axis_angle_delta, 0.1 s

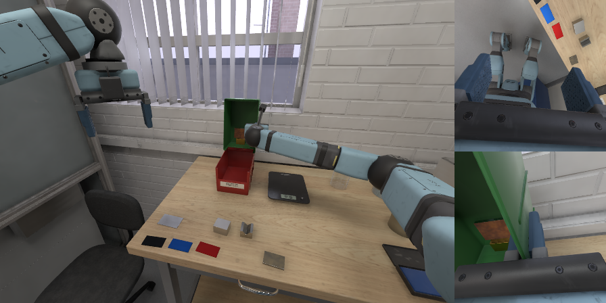R 747 -594 1162, 71 -70 -10, -70 -71 0, 3. L 573 -59 1308, 0 0 -100, 0 -100 0, 94. Camera 146 -50 1420, 76 -48 -43, -53 -85 0

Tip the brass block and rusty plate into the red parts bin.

right position: -0.7 0.8 -0.2; rotation: -0.65 -0.76 0.00 7.1; gripper: 0.0
left position: -0.1 0.1 0.1; rotation: -0.57 -0.82 0.05 0.1
